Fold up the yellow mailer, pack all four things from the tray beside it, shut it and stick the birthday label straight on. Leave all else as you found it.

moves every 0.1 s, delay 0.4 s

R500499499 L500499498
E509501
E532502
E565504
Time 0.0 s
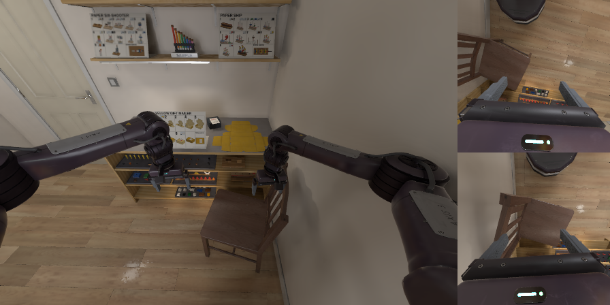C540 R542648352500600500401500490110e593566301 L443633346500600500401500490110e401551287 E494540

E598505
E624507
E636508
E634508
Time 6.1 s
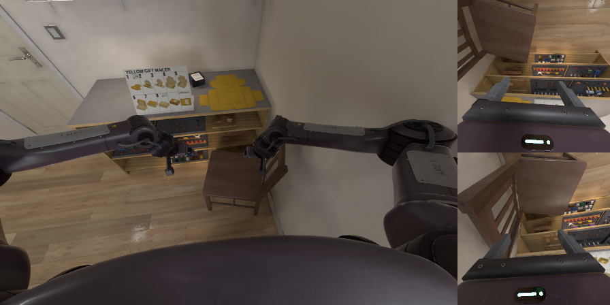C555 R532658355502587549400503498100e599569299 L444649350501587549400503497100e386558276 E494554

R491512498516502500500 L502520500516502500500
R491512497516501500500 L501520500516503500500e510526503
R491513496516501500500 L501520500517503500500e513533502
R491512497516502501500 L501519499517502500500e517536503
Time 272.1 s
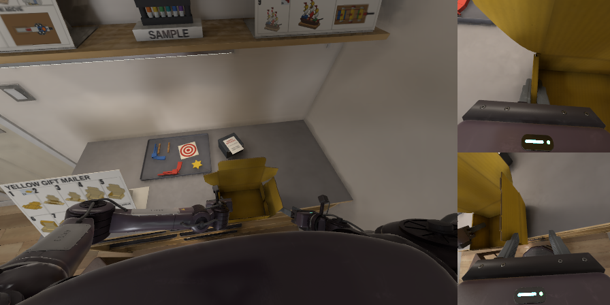C555 R563676298462575554591540509062e628559257 L487693313493582557599501511009e411607268 E491554

R491497513
R490498514500500499500
R490498513
R490497513
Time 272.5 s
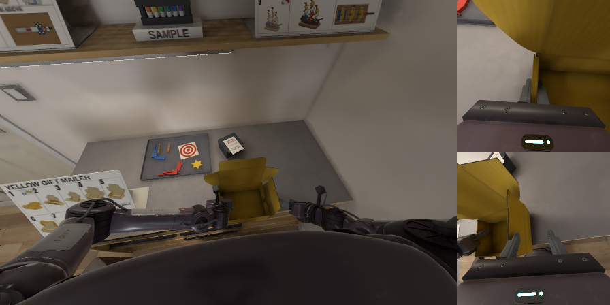C555 R560671304462575554591539509057e628557255 L487693313493582557599501510009e411607268 E491554

R490497513
R488497514
R488498513
R489498513
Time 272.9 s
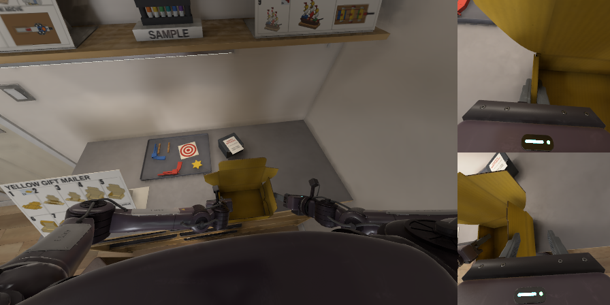C555 R556671311463576554592538509057e627559258 L487693313493582557599501511009e411607268 E491554

R491498510
R495499504500500499500
R498499500
hold
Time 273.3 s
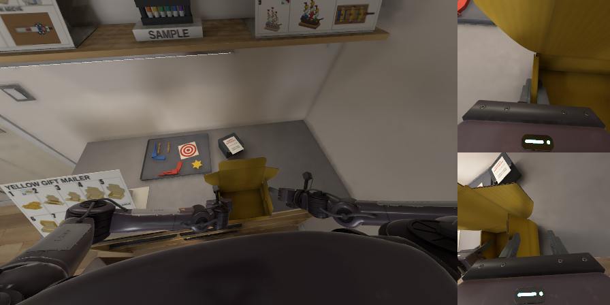C555 R551670317463576554592538509057e626562262 L487693313493582557599501510009e411607268 E491554

hold
hold
hold
R498499498
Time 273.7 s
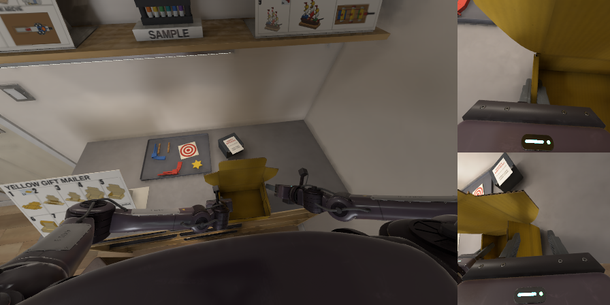C555 R550670320464576554592537509057e626563262 L487693313493582557599501510009e411607268 E491554

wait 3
R496500498
R492501498
R490501499
R490501499
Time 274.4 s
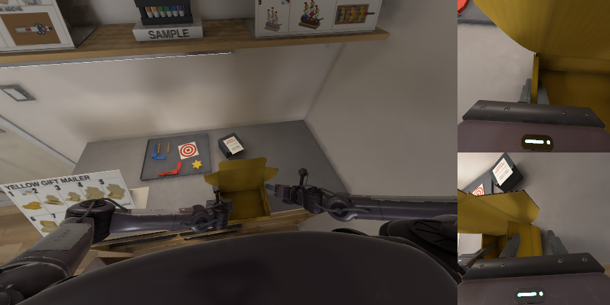C555 R550669319464576554592537509057e626563262 L487693313494582557599501510009e411607268 E491554

R490502498
R491503498e496505509
R491504498
R491504498
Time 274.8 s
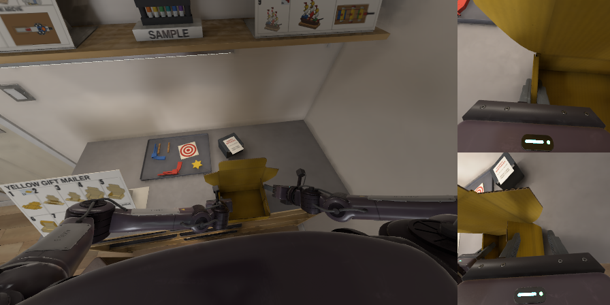C555 R547670319464576554592537509057e625565264 L487693313493582557599501510009e411607268 E491554

R491505498
R492506499
R492507499
R492507499
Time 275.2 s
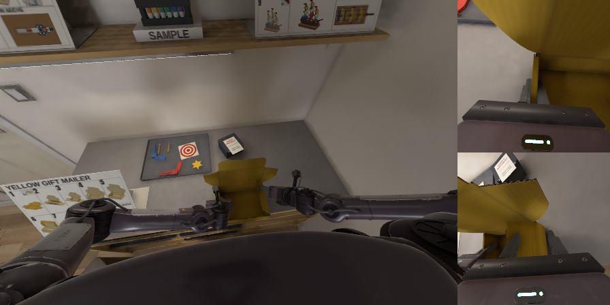C555 R543672319464576554592537509057e624568267 L487693313494582557599501510009e411607268 E491554

R494506499
R496506498
R496506498
R497506498500500500497
